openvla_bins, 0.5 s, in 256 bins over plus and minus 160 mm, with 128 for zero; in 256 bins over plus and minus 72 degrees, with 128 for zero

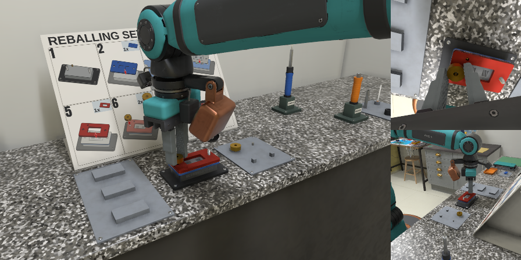R -36 47 573, 3 92 40, 55 -35 76, 24. Camera 1228, -3 -92 -40

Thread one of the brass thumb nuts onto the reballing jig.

128 128 128 126 81 107 90
